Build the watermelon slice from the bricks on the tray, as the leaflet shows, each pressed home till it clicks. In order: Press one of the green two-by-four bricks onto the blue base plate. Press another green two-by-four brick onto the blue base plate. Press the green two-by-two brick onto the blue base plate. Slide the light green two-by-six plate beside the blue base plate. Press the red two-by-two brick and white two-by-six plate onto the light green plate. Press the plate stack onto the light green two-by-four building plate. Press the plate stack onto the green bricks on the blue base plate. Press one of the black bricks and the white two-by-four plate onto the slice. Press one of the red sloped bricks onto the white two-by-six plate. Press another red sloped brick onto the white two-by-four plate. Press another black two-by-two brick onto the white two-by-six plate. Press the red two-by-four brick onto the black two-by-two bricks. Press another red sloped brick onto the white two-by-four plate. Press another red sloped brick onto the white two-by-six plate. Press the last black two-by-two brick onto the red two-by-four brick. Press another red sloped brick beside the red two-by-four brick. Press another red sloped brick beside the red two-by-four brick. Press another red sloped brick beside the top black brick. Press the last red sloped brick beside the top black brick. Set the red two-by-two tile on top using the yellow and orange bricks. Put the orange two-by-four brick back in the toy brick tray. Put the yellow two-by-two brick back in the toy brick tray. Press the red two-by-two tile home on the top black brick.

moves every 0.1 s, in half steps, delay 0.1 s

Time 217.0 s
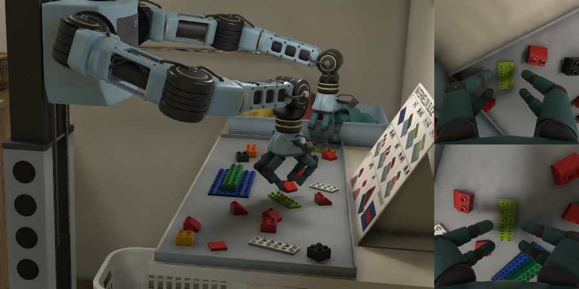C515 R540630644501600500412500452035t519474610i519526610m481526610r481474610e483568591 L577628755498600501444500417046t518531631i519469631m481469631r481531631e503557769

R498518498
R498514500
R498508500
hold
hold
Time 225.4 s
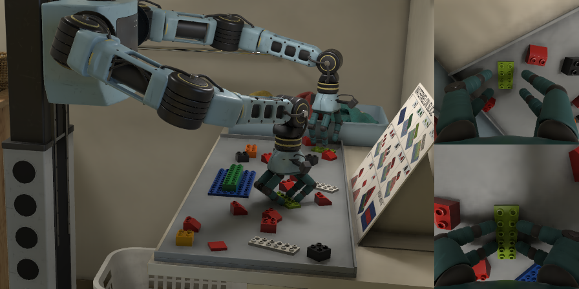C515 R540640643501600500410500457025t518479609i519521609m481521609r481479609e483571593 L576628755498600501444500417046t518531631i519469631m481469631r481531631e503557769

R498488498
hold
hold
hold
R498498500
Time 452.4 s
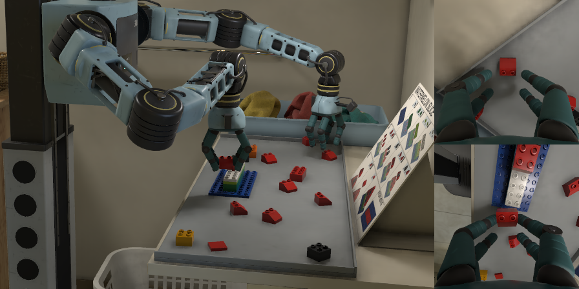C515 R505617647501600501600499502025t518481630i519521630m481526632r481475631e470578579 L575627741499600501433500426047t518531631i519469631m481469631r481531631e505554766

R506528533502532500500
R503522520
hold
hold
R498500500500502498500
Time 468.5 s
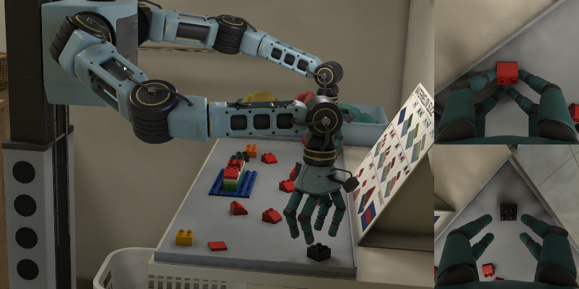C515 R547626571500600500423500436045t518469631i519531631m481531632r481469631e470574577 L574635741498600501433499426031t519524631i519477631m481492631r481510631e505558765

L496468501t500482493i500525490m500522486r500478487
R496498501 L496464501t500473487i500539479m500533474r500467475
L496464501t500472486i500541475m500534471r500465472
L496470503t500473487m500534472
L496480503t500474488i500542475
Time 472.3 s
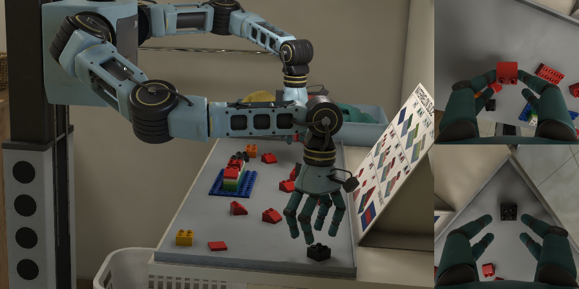C515 R547626571500600500423500436045t518469631i519531631m481531632r481469631e470573577 L548617717500600500519500402025t519521630i519480631m481469632r481535632e501546775

L443494453500450500500
L444496455500450500500
L446498455500450500500
L446500455498450500500
L448500454498450500500
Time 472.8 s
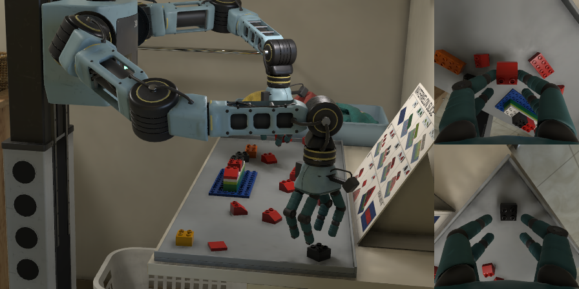C515 R547626571500600500423500436045t518469631i519531631m481531632r481469631e470573576 L536616707500600500553500415025t519521630i519480631m481469632r481535632e502545772

L446500455500452500500
L446500455500452500500
L446500455500450500500
L446502455498450500500
L446502455498450502500
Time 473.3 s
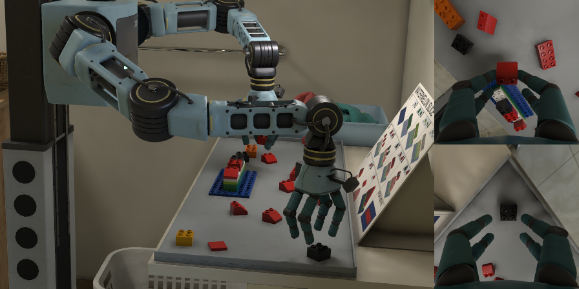C515 R547626571500600500423500436045t518469631i519531631m481531632r481469631e470573576 L525617697501600500579499439025t519521630i519480631m481469632r481535632e504544768

L446504457500450502500
L448510458500450500500e513500462
L453516462500452500500
L464524472498460500500
L476526483498468500500
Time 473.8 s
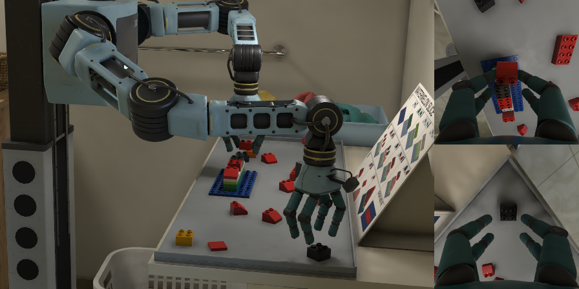C515 R547626571500600500423500436045t518469631i519531631m481531632r481469631e470572577 L515618687501600500596499471025t519521630i519480631m481469632r481535632e507545760

L487518492500480500500
L494508497500490500500
hold
hold
L498500502
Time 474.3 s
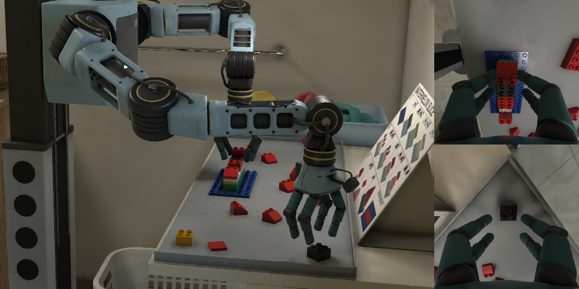C515 R547626571500600500423500436045t518469631i519531631m481531632r481469631e470572577 L512622684500600500599500486025t519521630i519480631m481469632r481535632e508546757

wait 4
L498502500
L498504498502500498500
L496508497
L496508497
L496510499502500500500
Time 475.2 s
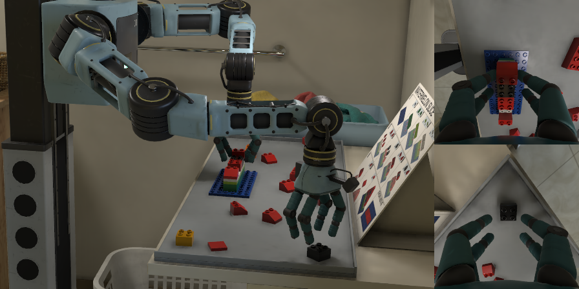C515 R547626571500600500423500436045t518469631i519531631m481531632r481469631e470572577 L512623683501600501599499486025t519521630i519480631m481469632r481535632e508547757

L498508498
L498506500
hold
hold
hold
hold
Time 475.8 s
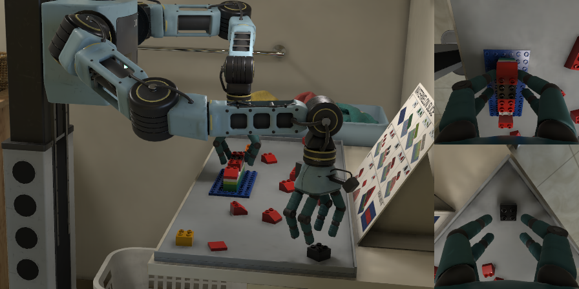C515 R547626571500600500423500436045t518469631i519531631m481531632r481469631e470572577 L512624683501600502599499486025t519521630i519480631m481469632r481535632e508547755

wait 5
L498500500498502500500
L498498498496502503500
hold
L498500500
hold
hold
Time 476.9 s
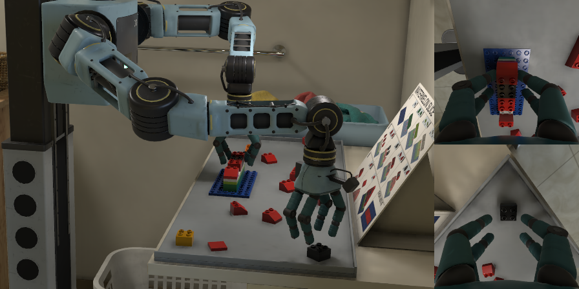C515 R547626571500600500423500436045t518469631i519531631m481531632r481469631e470572577 L512624683500600500599500485025t519521630i519480631m481469632r481535632e508548756

L498502502
hold
L498504502
L498504502
L498506502
hold
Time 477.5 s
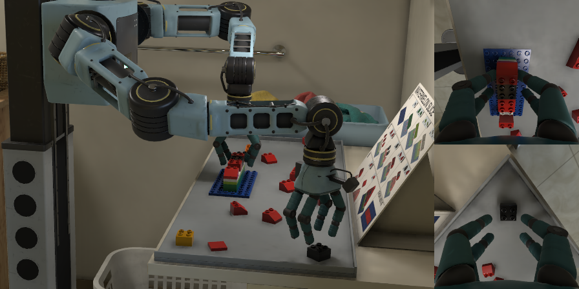C515 R547626571500600500423500436045t518469631i519531631m481531632r481469631e470572577 L512625683500600500599500485025t519521630i519480631m481469632r481535632e508548756

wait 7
L498508502
L498510502
L498512502
L498514502
L498516502
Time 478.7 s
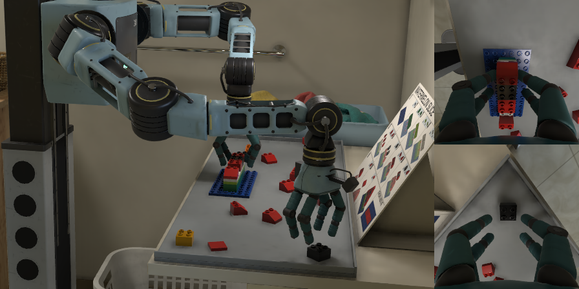C515 R547626571500600500423500436045t518469631i519531631m481531632r481469631e470572577 L512625683500600500599500485025t519521630i519480630m481469632r481535632e508548755

L498516502
L498518502
L498518502
L498518502
hold
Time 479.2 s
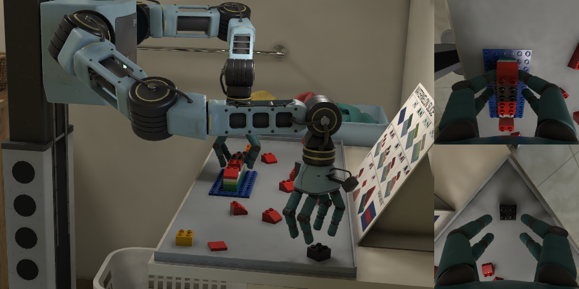C515 R547626571500600500423500436045t518469631i519531631m481531632r481469631e470572577 L512626683501600501599500485025t519521630i519481630m481469632r481535632e508549755

L498518502
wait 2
L498512502t500486496i500522491m500495500r500503500
L498508502t500499500i500499500m500499500r500499500
L498504502t500502500i500498500m500498500r500502500
L498500502t500504500i500496500m500497500r500504500
Lt500514500i500486500m500492499r500510500
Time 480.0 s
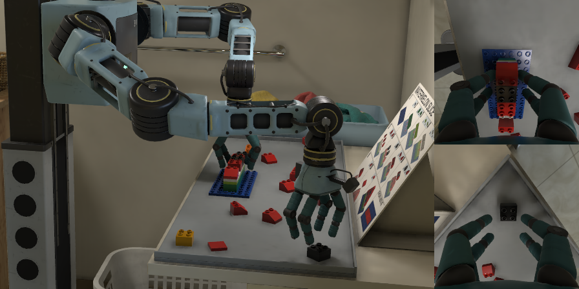C515 R547627571500600500423500436045t518469631i519531631m481531632r481469631e470572577 L512627683500600501599500485029t519523631i519478630m481467632r481536632e508549755

Lt500515500i500484500m500496499r500506500
L496496503t500511500i500487500m500498499r500501499
L498494502t500504500i500494500m500501499r500494499
L498488502
L498482502i500500501m500501500
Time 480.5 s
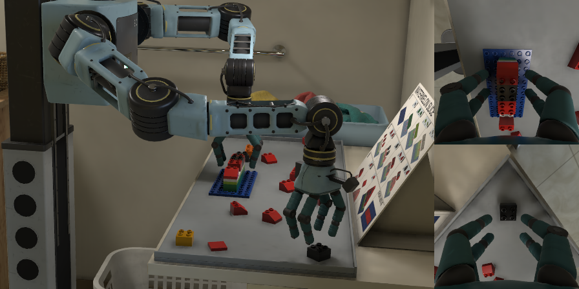C515 R547626571500600500423500436045t518469631i519531631m481531632r481469631e470572577 L512626683500600500599500485058t519537631i519463630m481463631r481540631e508549756

L498472502r500498500
L498468502
L498474502
hold
hold
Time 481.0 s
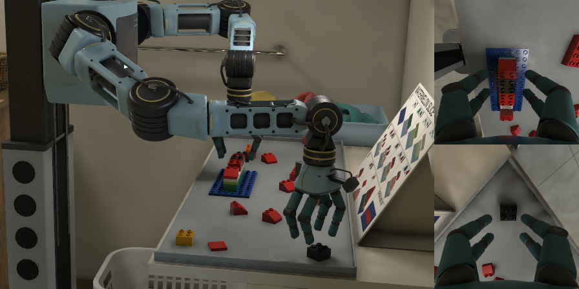C515 R547626571500600500423500436045t518469631i519531631m481531632r481469631e470572577 L512621683500600500599500485058t519537631i519463631m481463631r481537631e508546757

hold
hold
L506488501t500495500i500505500m500505500r500495500
L516478502
L545476506498504500500t500495500r500495500
L574482512498508500500t500497500i500506499m500506499r500495500
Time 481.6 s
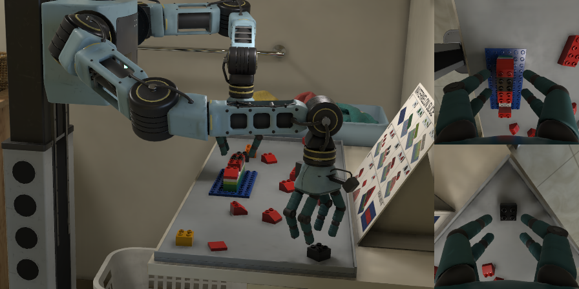C515 R547626571500600500423500436045t518469631i519531631m481531632r481469631e470572577 L513618683500600500599500485050t519533631i519467631m481467631r481533631e508546757

L595494516498512500500t500490499i500515497m500515497r500485498
L603506519498512498500t500497500i500506499m500506499r500495500
L605516518498512498500t500501500i500498500m500497500r500502500
L605522516498510498500
L605530514500510498500i500494501m500494501
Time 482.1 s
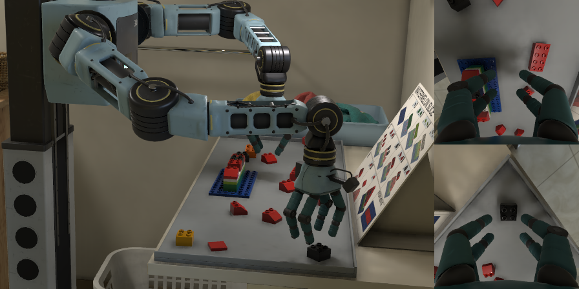C515 R547626571500600500423500436045t518469631i519531631m481531632r481469631e470572577 L533619686499600499597501477039t519529631i519473630m481473630r481527631e508547757

L599534515500508498500
L580538512
L556536509
L531524506499502496500
hold
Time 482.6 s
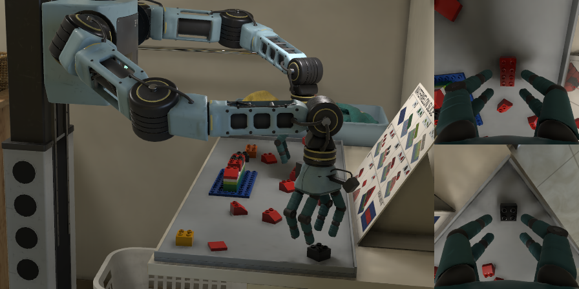C515 R547626571500600500423500436045t518469631i519531631m481531632r481469631e470572576 L551626688498600499596501473045t519531631i519469631m481469631r481531631e509552750

L502504502
hold
hold
hold
R496504503
R494512501
